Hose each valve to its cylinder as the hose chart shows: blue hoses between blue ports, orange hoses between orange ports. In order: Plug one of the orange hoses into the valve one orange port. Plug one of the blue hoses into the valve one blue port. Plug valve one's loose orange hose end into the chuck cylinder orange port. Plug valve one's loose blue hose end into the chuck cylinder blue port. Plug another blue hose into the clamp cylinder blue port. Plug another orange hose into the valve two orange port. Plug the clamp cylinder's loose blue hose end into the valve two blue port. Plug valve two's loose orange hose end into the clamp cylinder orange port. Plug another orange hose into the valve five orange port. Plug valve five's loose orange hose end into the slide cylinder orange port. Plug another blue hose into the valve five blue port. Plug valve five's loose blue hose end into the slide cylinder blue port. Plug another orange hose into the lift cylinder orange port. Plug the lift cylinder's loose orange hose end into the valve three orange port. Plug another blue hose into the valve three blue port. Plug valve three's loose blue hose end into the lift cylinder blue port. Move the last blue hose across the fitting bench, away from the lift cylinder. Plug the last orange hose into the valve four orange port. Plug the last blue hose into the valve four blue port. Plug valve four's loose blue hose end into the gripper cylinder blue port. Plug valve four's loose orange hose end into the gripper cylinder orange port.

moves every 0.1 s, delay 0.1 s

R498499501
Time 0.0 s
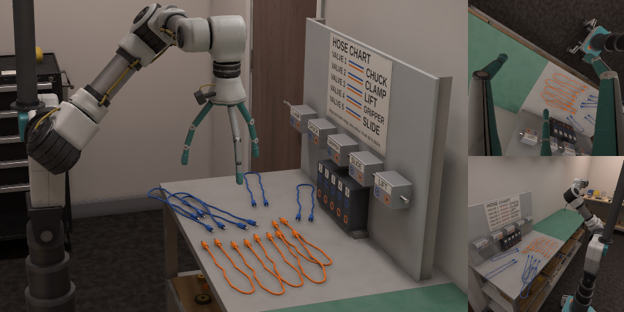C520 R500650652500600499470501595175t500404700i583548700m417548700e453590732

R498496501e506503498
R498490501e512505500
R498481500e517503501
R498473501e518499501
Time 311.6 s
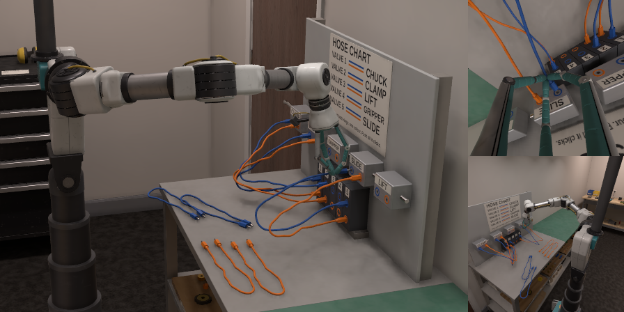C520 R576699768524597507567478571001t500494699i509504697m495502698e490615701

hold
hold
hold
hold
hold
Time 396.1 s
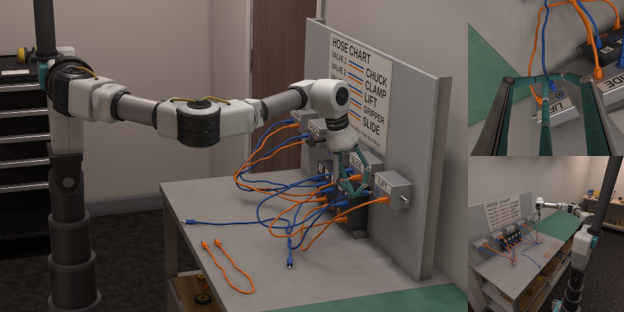C520 R584699727527596508566476571003t500495699i510506697m494502698e482635679

hold
hold
R501498502499499500500
R504498504499498500500
R507497505499497500500
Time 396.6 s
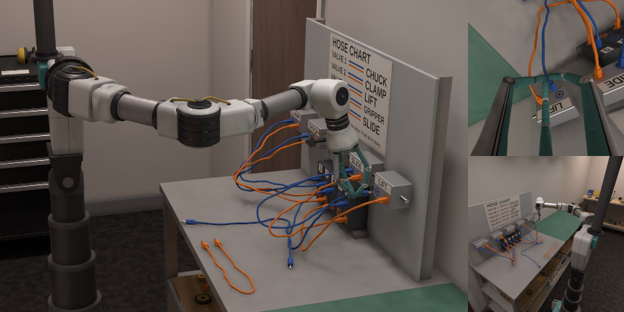C520 R584699727527596508565476572003t500495699i510506697m494502698e482635679

R507498506500497500500
hold
R501498502
hold
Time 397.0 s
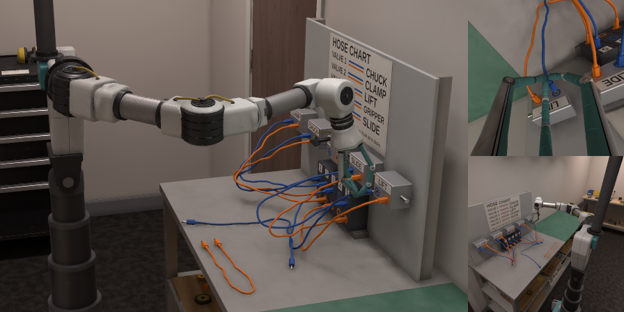C520 R587699729526596509563476574003t500495699i510506697m494502698e484635683

hold
hold
hold
hold
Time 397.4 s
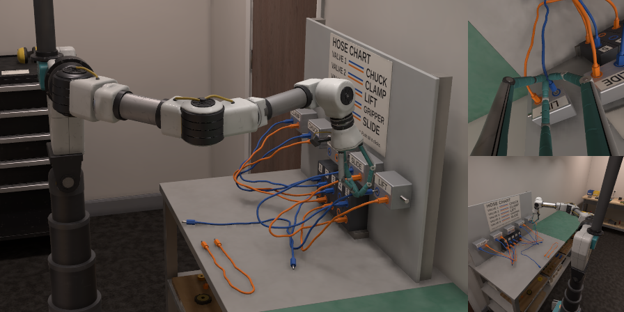C520 R587699729526596509563476574003t500495699i510506697m494502698e484635683

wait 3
R499499501
R501500501
R502501501
R502501501
R501501501
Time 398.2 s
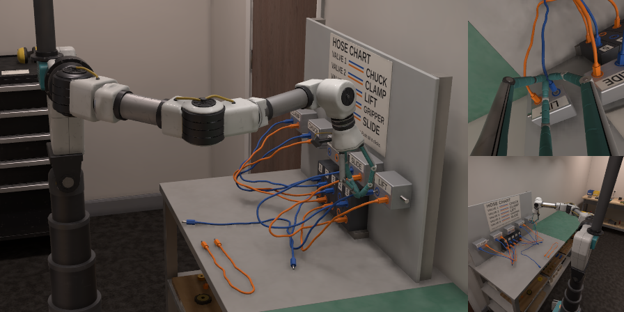C520 R588700729526596509563476574003t500495699i510506697m494502698e484635684

R501501501
R502499502
R503496502i486492494
R504495503
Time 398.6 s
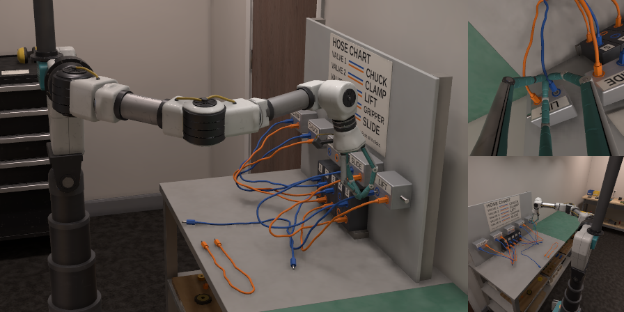C520 R589701729526596509563476574003t500494699i510505697m494501698e485635685

R505494503
R506495504i485493494
R506495504
R505496504
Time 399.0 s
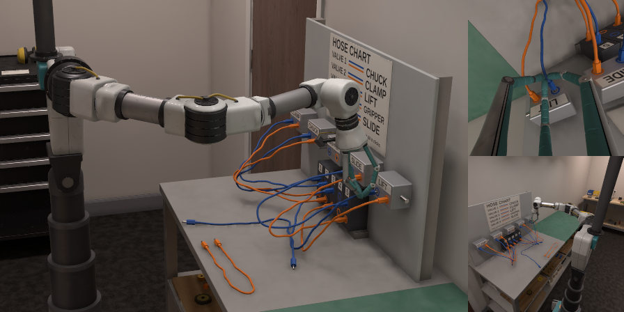C520 R590700729526596509563476574003t500492699i511504697m495500698e486635687

hold
hold
hold
R501497502500500499500
R501498501500500498500t500495500i501503503m494508502
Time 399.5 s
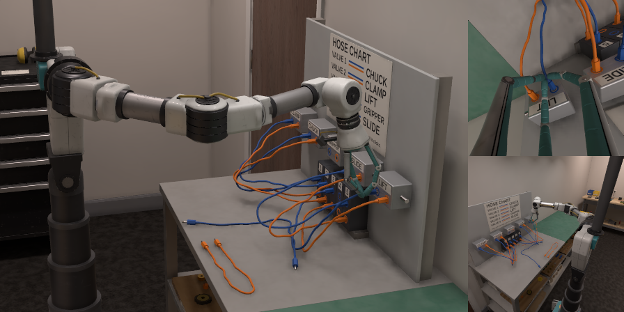C520 R591699730526596509563477574004t500492700i511503697m495499697e487635688

R500498501501499493500t500489500i505506503m489512502
R497500500502498487500t500489500i505508503m487513503
R492502500502497478500t500495500m489512502
R488503498502496472500t500501500i501501500m495505501
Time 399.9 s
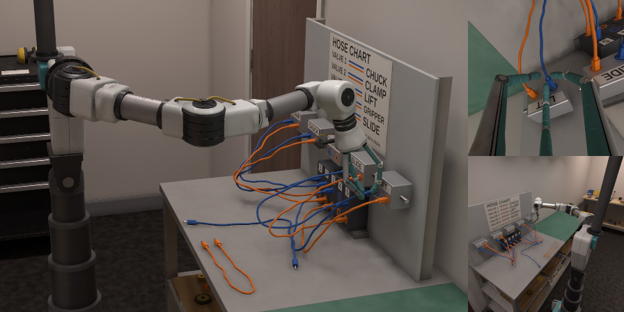C520 R592699730534593510560470574026t500481700i515510700m483511700e484636684

R486503499501495467500i499499499m502498500
R486504501500494465500i499498499m504495499
R487505502499493465500m504495499
R489506502498491466500
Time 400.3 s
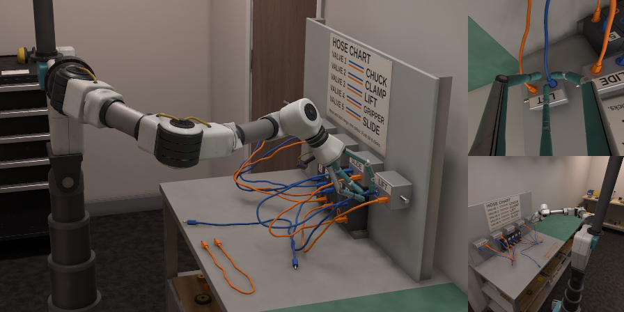C520 R591700729566574512540451577023t500483700i515509700m484510700e471642666

R491505502497489467500
R493506501496488469500m501500500
R494506501496489471500
R495506500496490472500e480529493
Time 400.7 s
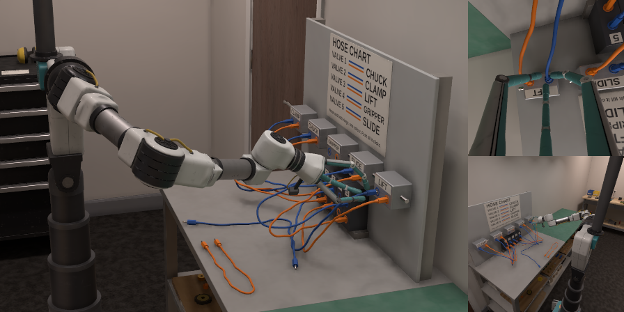C520 R590699730587545519511444582022t500483700i515508699m485508699e460650657

R496506500496491474500e482535498
R497506499497492477500e483538502
R498506499497494481500e485536504
R498504498
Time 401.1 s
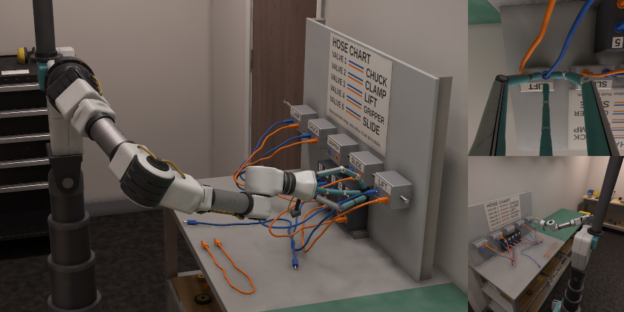C520 R589700730595519527487448584022t500483700i515508699m485508699e454661656

hold
hold
R499497502500500499500
hold
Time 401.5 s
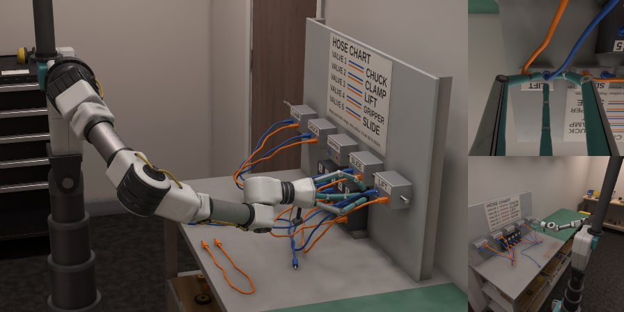C520 R589701730595513528481450585021t500483700i515508699m485508699e452666656

R499497502500500499500
hold
hold
hold
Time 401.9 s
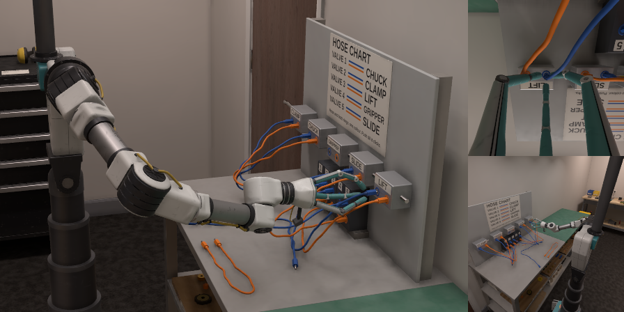C520 R589701730595512528481451585021t500483700i515508699m485508699e452667657

hold
hold
R498497501
hold
R498497502
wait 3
Rt500502500i498499500m501499500
Rt500508500i492495500m508495500
